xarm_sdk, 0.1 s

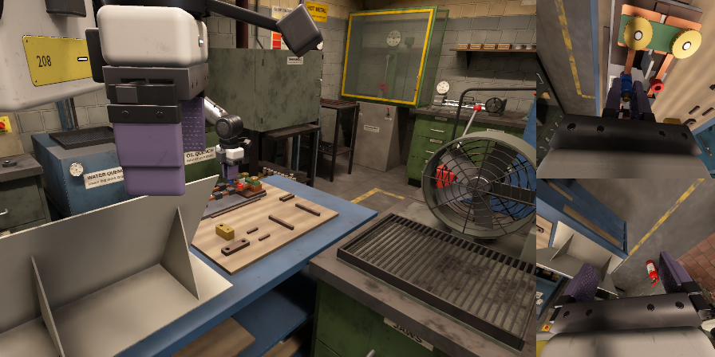R 347 -357 428, 0 0 -100, 0 -100 0, 94. L 337 468 96, 0 0 -100, 67 -74 0, 17. Base. Camera 411 -615 510, 5 93 -37, 100 -5 3
right.set_servo_cartesian([346.9, -356.6, 428.4, 179.9, 0.0, 0.0])
right.set_gripper_position(850)
left.set_servo_cartesian([337.3, 468.5, 95.6, 179.9, 0.1, 41.9])
left.set_gripper_position(151)
base.move(0.0, 0.0, 0.0)

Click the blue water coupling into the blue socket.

right.set_servo_cartesian([346.6, -356.6, 428.7, 179.9, 0.0, 0.0])
left.set_servo_cartesian([336.3, 467.5, 91.6, 180.0, 0.1, 41.9])
left.set_gripper_position(0)
base.move(-0.1, 0.0, 0.0)
